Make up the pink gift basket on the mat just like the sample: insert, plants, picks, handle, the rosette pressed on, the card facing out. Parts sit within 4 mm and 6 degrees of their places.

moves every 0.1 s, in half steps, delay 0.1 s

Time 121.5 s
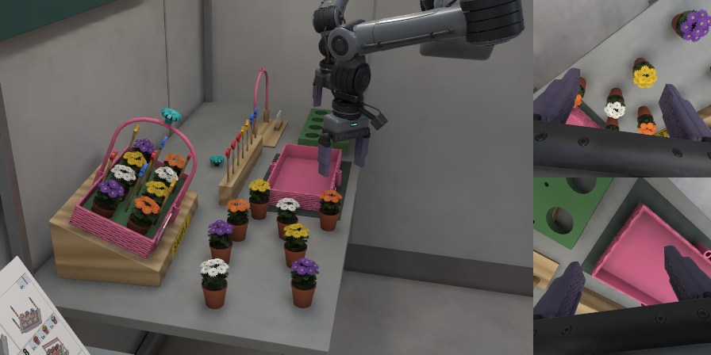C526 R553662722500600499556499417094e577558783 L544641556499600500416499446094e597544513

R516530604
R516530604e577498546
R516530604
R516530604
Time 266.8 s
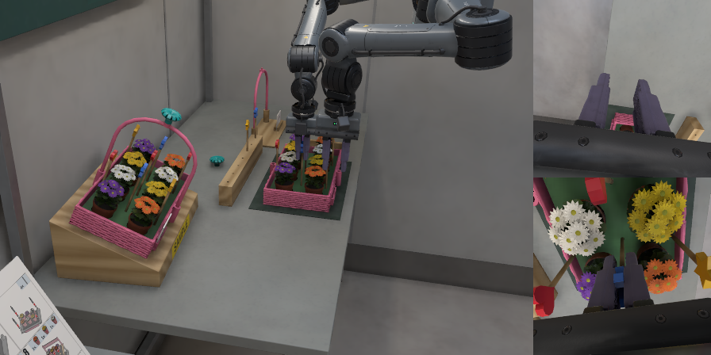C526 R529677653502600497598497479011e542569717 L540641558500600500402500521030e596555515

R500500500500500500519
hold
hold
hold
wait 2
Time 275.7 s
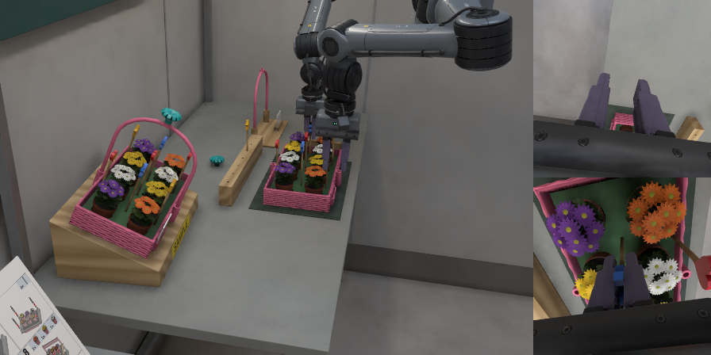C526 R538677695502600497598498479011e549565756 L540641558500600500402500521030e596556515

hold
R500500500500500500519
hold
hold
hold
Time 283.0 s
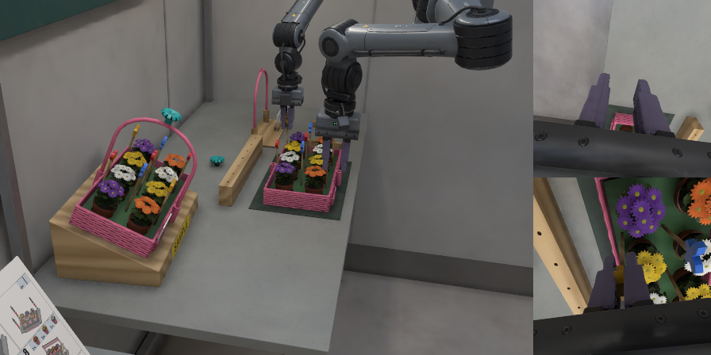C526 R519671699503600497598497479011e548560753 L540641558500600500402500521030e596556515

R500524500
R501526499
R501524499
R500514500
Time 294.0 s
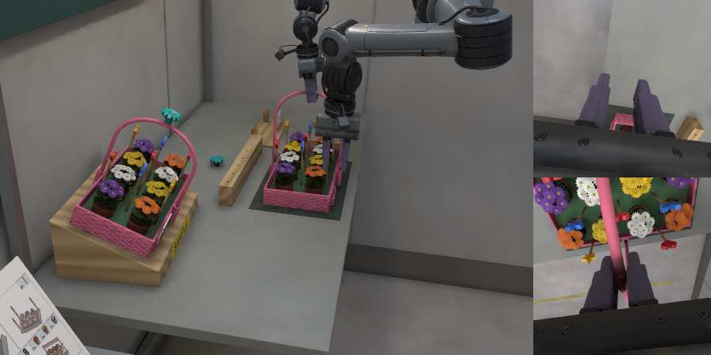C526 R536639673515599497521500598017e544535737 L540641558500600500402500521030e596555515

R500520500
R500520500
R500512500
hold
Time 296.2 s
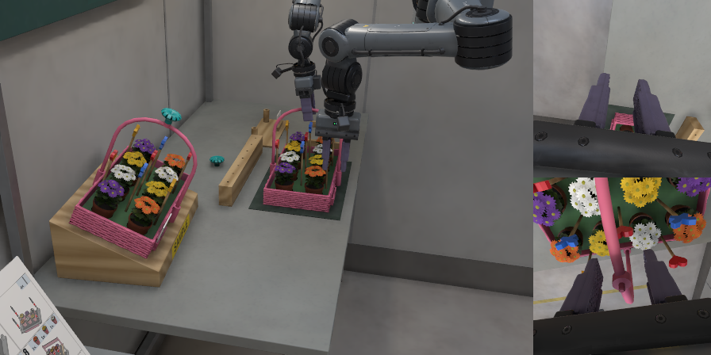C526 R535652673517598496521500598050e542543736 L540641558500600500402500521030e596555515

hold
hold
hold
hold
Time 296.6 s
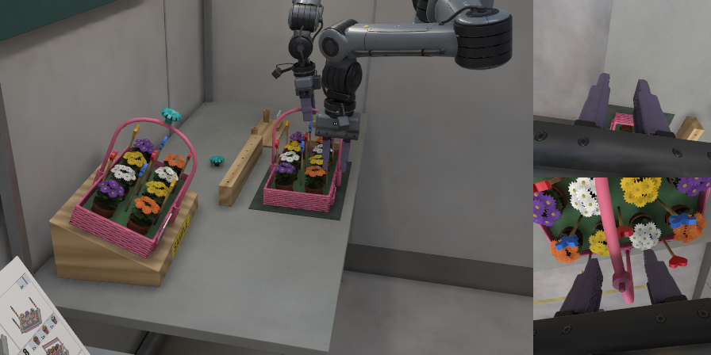C526 R535652673517598496521500598050e542543736 L540641558500600500402500521030e596555515

hold
hold
hold
R500474500
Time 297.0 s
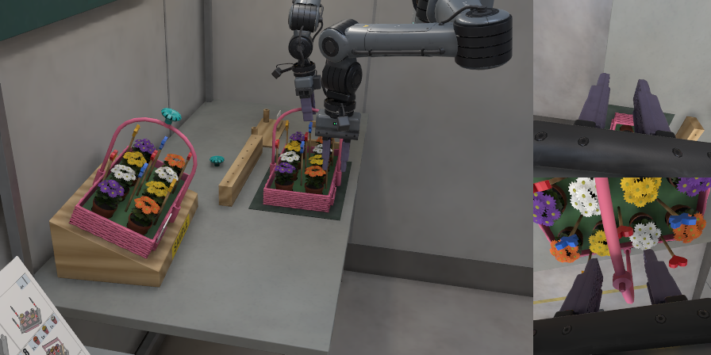C526 R535652673517598496521500598050e542543736 L540641558500600500402500521030e596555515

R499444501
R494424503500502500500e512446514
R487418505500506500525
R473438508500516500500
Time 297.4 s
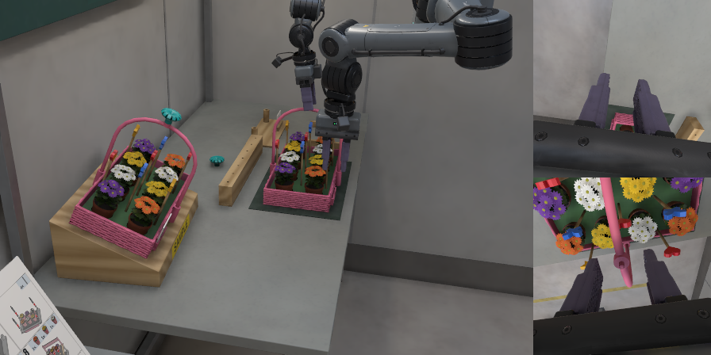C526 R534639674517598496522500597050e545533739 L540641558500600500402500521030e596556515

R460468515501526501500
R453502519503530503500
R454528518502530504500
R460540515500524503500
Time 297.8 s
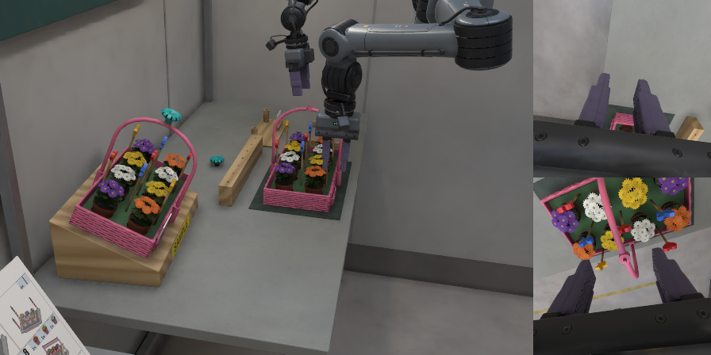C526 R525634677514599494541499591075e545534742 L540641558500600500402500521030e596556515

R468538511501516501500
R483524506501510501500
hold
hold
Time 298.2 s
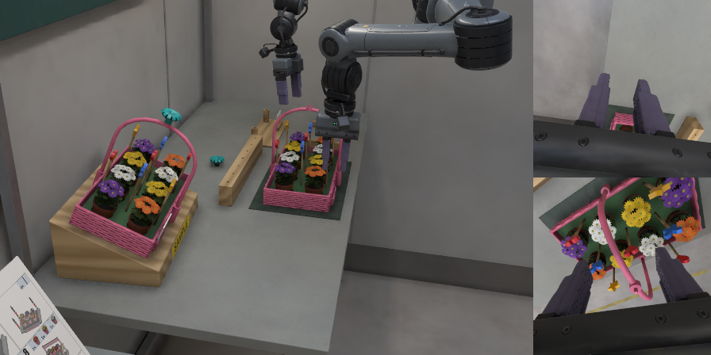C526 R520641679513599493551499586075e544538741 L540641558500600500402500521030e596556515

hold
B501501500
B507504500
B518510500
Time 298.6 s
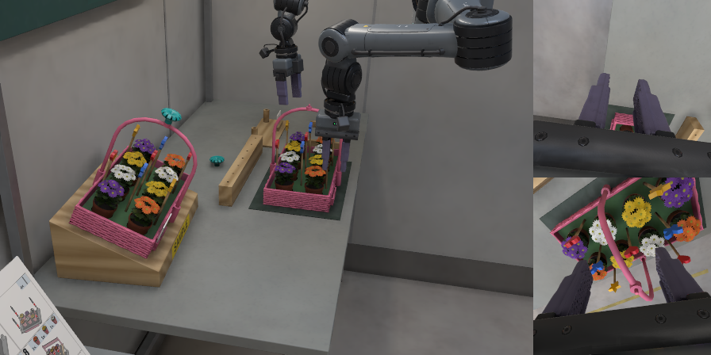C526 R519641679513599493551499586075e543538741 L540641557500600500402500521030e595556514

B530516500
B540522499
B548526499
B552528500
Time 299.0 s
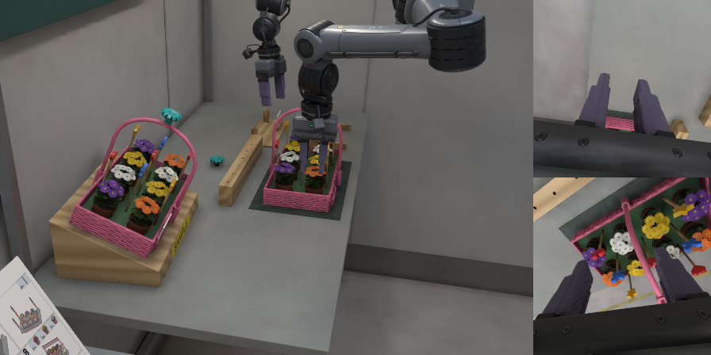C526 R501641673513599493551500586075e525538736 L521641552500600500402500521030e576556509

B553528500
B550526500
B543523499
B534518499
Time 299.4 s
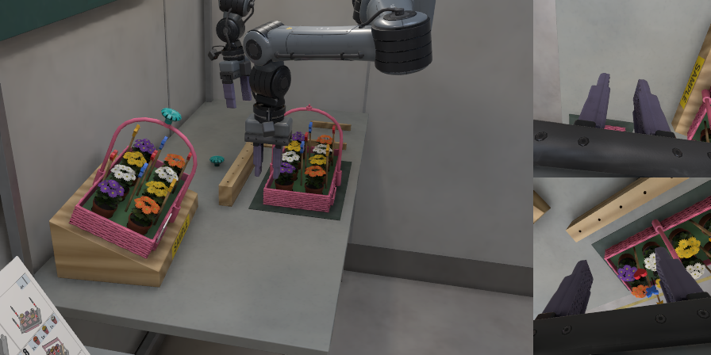C526 R476640667512599493551500586075e502538729 L497641545500600500402500521030e552556502

B524513500
B511506500
hold
hold
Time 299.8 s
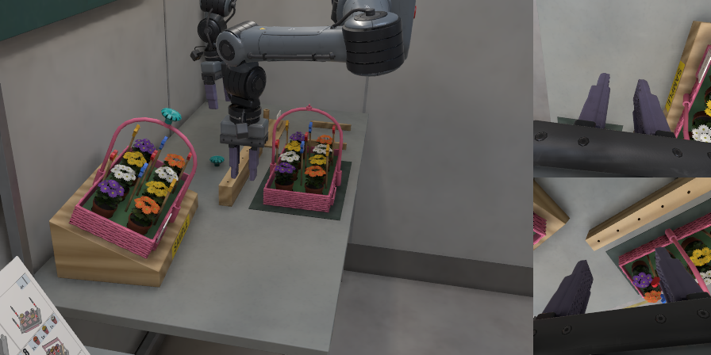C526 R470641665513599493551500586075e495538727 L490641543500600500402500521030e545556500

hold
hold
hold
R495522517501512501500
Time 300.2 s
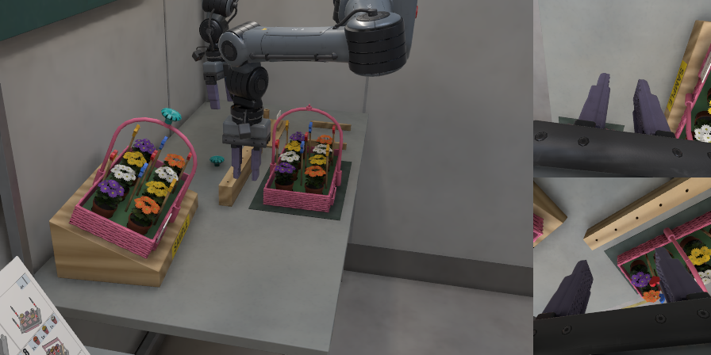C526 R470641665513599493551500586075e495538727 L490641543500600500402500521030e545556500

R492542533501526501500
R490550540503532503500
R489548539502534504500
R490546537502534504500
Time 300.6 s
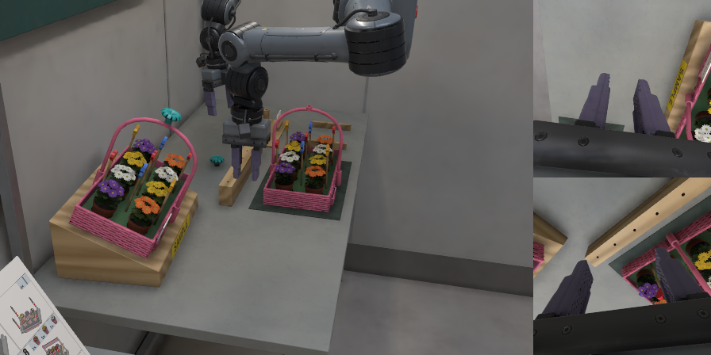C526 R468651673509599492569500572075e496545733 L490641543500600500402500521030e545556500

R492544536503534503500
R490542534503534503500
R490540534503534503500
R492540533503534503500
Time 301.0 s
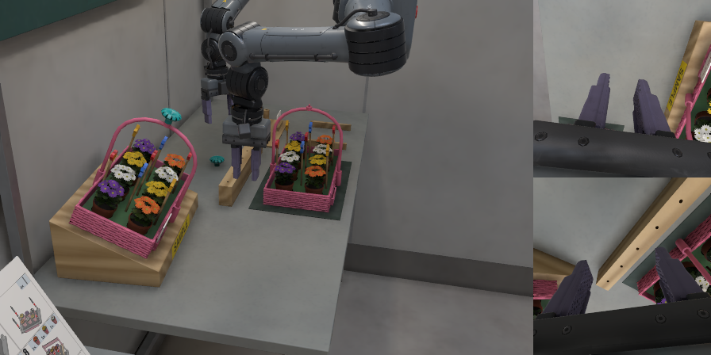C526 R466660680505600492585499552075e497553738 L490641543500600500402500521030e545556500

R492540533504534504500
R492540533504534501500e506526511
R492540533504534501500e503524506
R490542534504534501500
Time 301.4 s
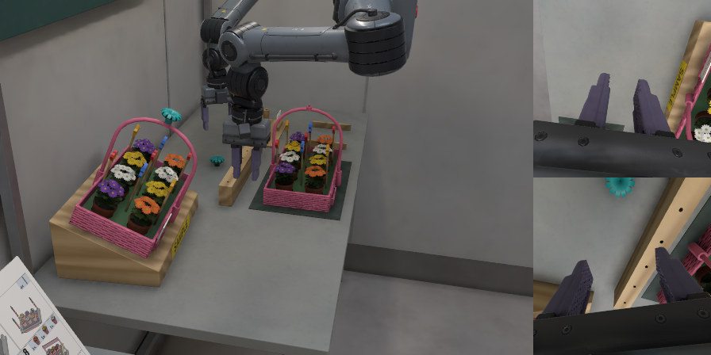C526 R464669688502600495596499528075e499559741 L490641543500600500402500521030e545556500

R493542534504534501500
R493542534504534501500
R492544536504534501500
R490548537504534501500
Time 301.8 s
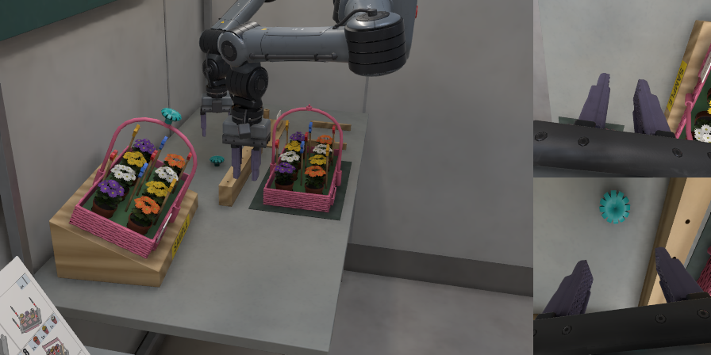C526 R462679696501600498600500502075e501566743 L490641543500600500402500521030e545556500

R492552539503532500500
R493552534503526500500
R493546529503520500500
R495526514501512501500
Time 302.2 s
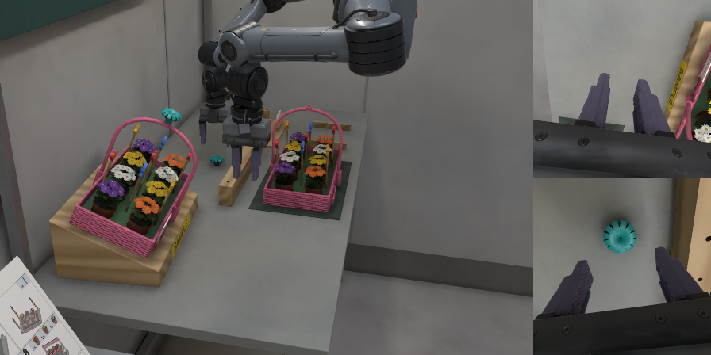C526 R461690703501600500598499481075e502574743 L490641543500600500402500521030e545556500

R499508504
hold
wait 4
R501500501
hold
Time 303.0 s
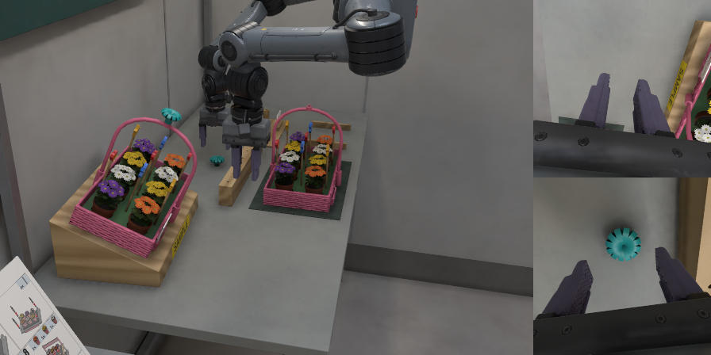C526 R460691704500600500598500479075e503575743 L490641543500600500402500521030e545556500

hold
hold
R501520501
R503540503e498520485
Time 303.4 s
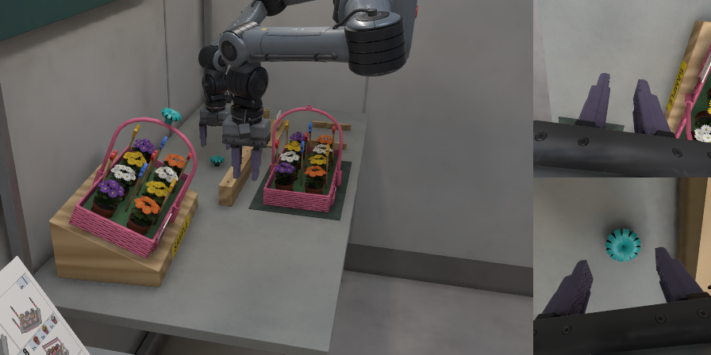C526 R461693704500600500598500479075e503576743 L490641543500600500402500521030e545556500

R506554503
R501554501
R501548501
R500536500
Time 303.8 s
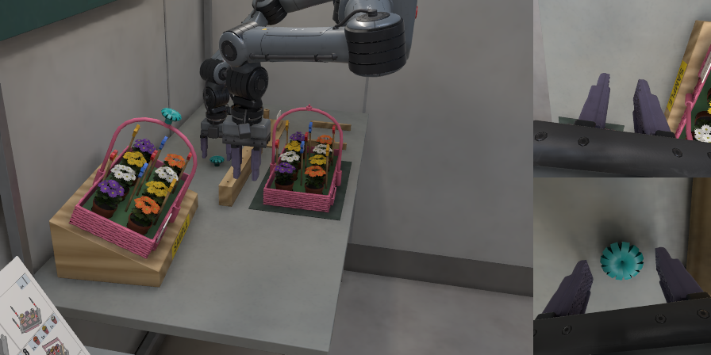C526 R461704704500600500598500479075e503583738 L490641543500600500402500521030e545556500

R500520500
hold
hold
R501500501500500500460
R500500500500500500460
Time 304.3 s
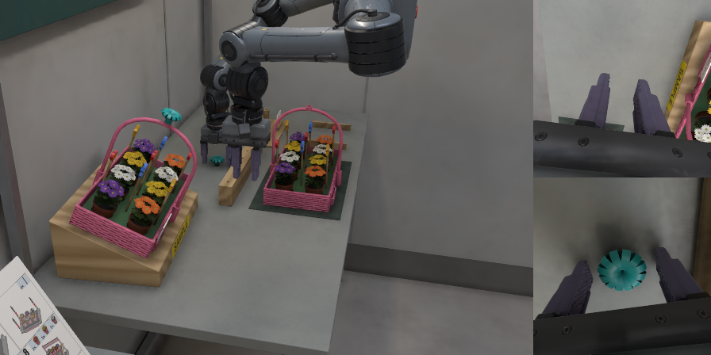C526 R461706705500600500598500479075e503584737 L490641543500600500402500521030e545556500

R500500500500500500460
hold
hold
R500500500500500500460
R500500500500500500460
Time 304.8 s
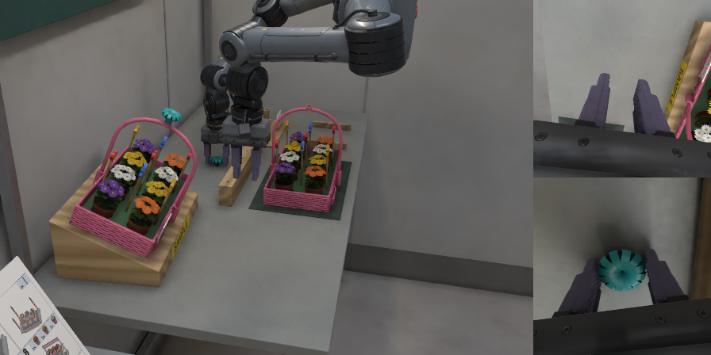C526 R461706704500600500598500479048e503584737 L490641543500600500402500521030e545556500

R500500500500500500490
R500496500500500500490
R500476500500500500490
R500452500
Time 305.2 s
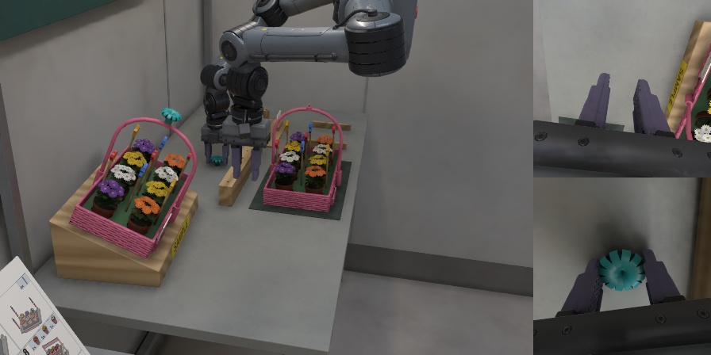C526 R462704704500600500598500479048e503583738 L490641543500600500402500521030e545556500

R499434501
R500430500e494450524
R500456500
R500486500
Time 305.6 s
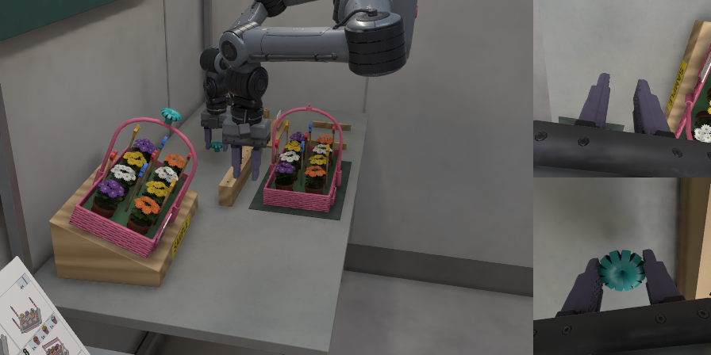C526 R461691705500600500598500479048e503574743 L490641543500600500402500521030e545556500

hold
hold
hold
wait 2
R500478500
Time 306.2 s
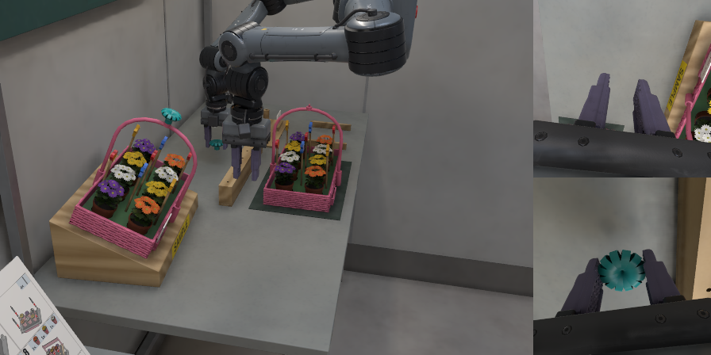C526 R461691704500600500598500479048e503574743 L490641543500600500402500521030e545556500

R500452500
R499436501
R499434501
R499442499
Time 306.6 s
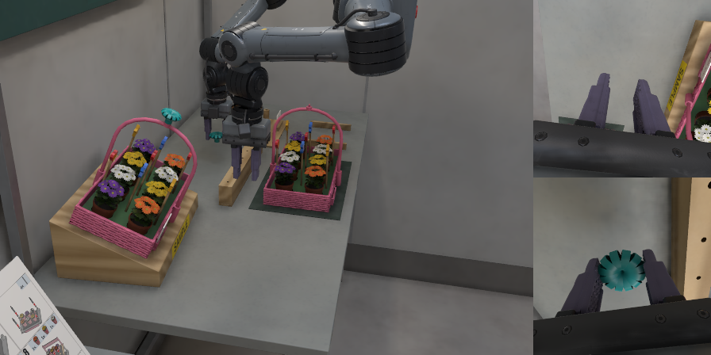C526 R461681704500600500598500479048e504567748 L490641543500600500402500521030e545556500

R500454500
R500476500
R500492500
hold
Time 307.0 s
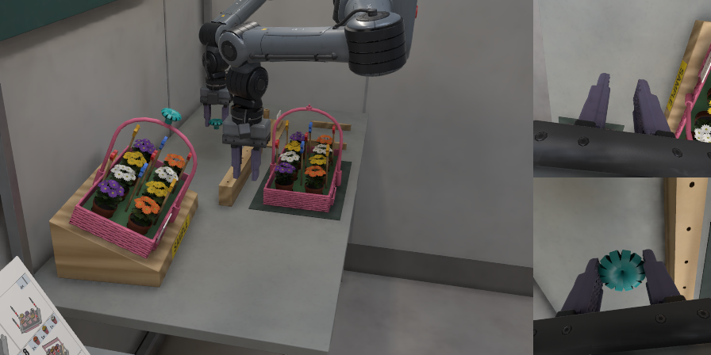C526 R461673705500600500598500479048e504563749 L490641543500600500402500521030e545556500

hold
B499500500
B491499500
B478497500
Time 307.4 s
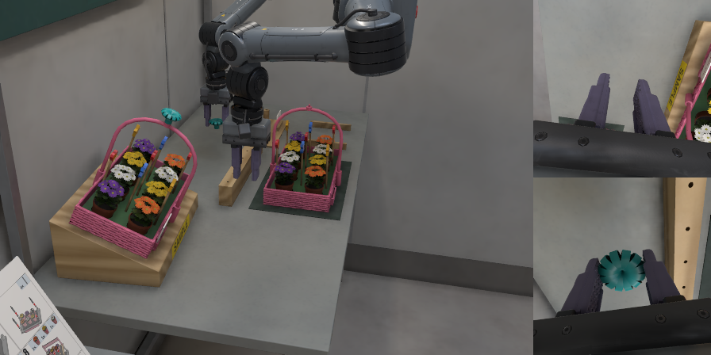C526 R462672704500600500598500479048e505563749 L491641543500600500402500521030e547556500

B463496500
B452495500
B446494500
B445493500
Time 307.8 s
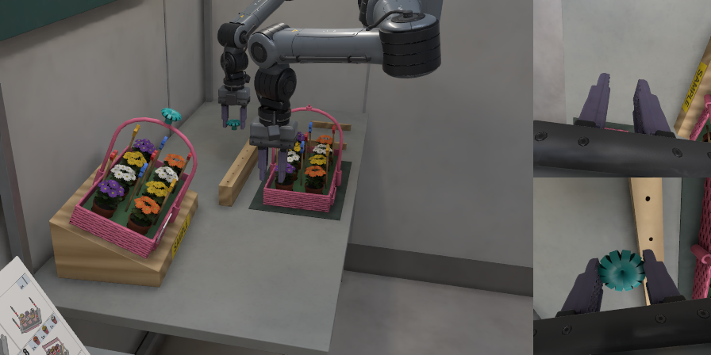C526 R482673702500600500598500479048e525563747 L511641541500600500402500521030e566556498

B449494500
B457495500
B470497500
B486499500
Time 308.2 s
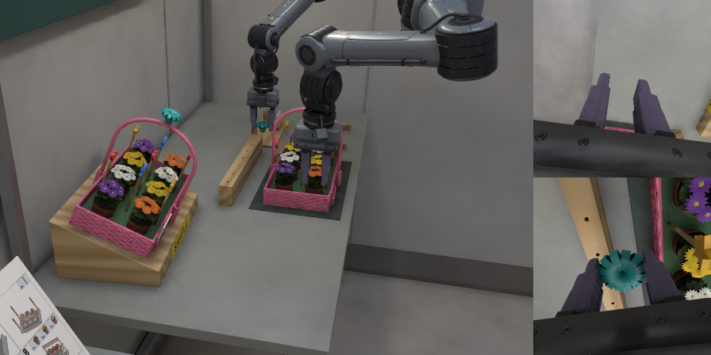C526 R502673700500600500598500479048e544563746 L531641539500600500402500521030e586556496

hold
hold
hold
hold
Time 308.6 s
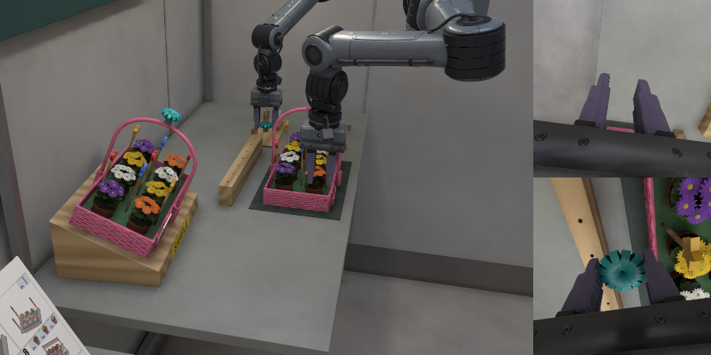C526 R502673700500600500598500479048e544563745 L531641539500600500402500521030e586556496

hold
hold
R507470495
R516438488
R529422475
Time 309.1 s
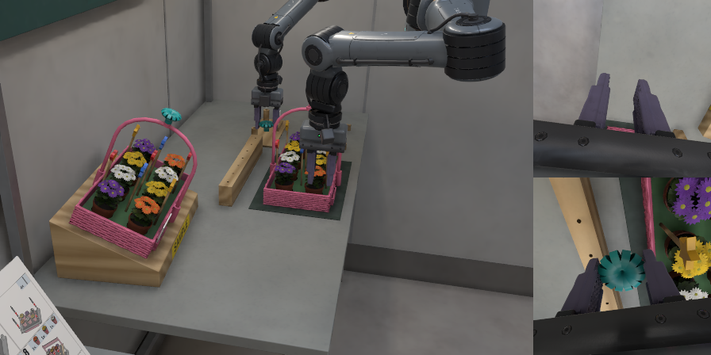C526 R503668699500600500598500479048e545559747 L531641539500600500402500521030e586556496

R545422463
R555426455e502460507
R559432451e499462499
R561434448e494450489
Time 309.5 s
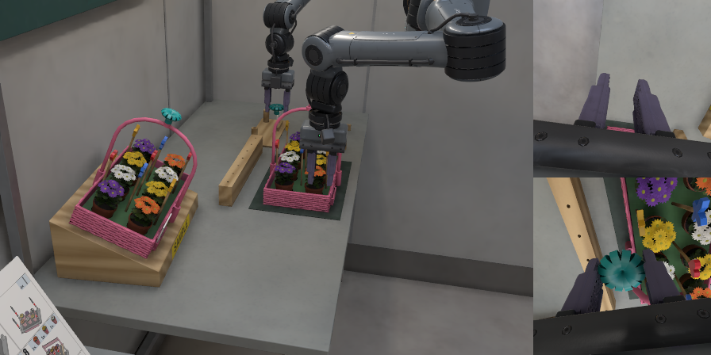C526 R513651691499600500598501479048e546551749 L531641539500600500402500521030e586556496

R563436446e489436474
R563436446e489426465
R561440451e493436469
R552450458
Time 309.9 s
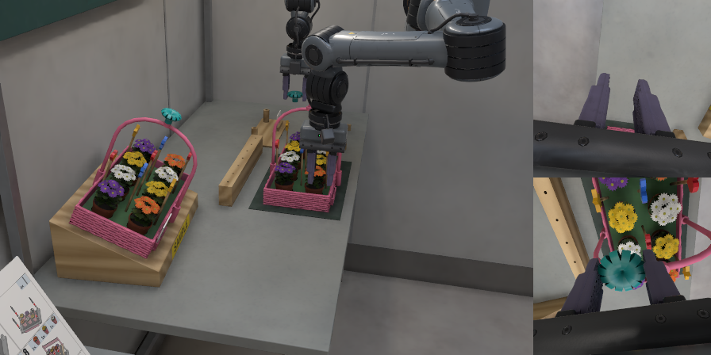C526 R527637679499600500598501479048e544536743 L531641539500600500402500521030e586556496

R541462467e496466478
R520478481e498474482
hold
R500500500
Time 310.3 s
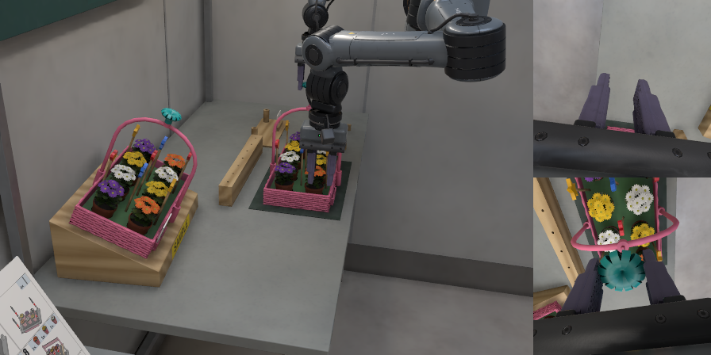C526 R534630674500600500598500479048e544531740 L531641539500600500402500521030e586556496

hold
hold
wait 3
R499500499
hold
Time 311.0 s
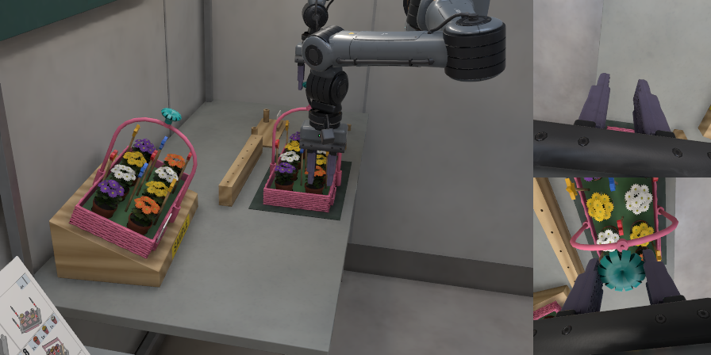C526 R534630674500600500598500479048e544531740 L531641539500600500402500521030e586556496

hold
hold
R501520501
R501538501
R500538500
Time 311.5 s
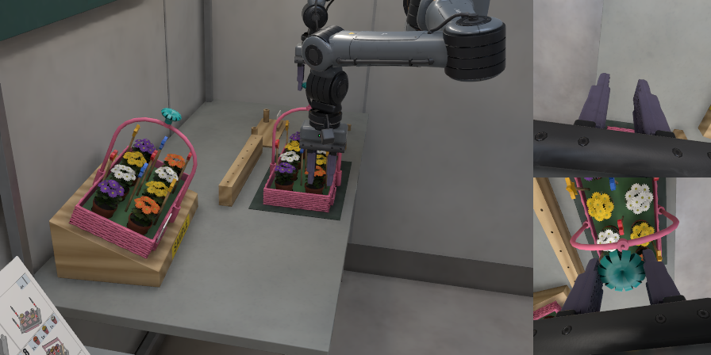C526 R534633674500600500598500479048e543534740 L531641539500600500402500521030e586556496

R500530500
R500522500
R500516500
R500512500
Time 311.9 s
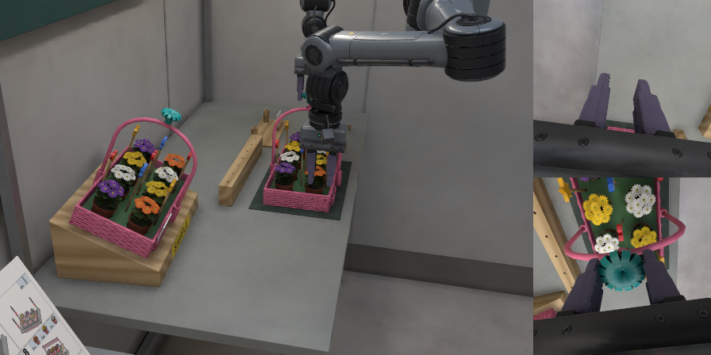C526 R534639674500600500598500479048e542538739 L531641539500600500402500521030e586556496

R500510500
hold
hold
hold
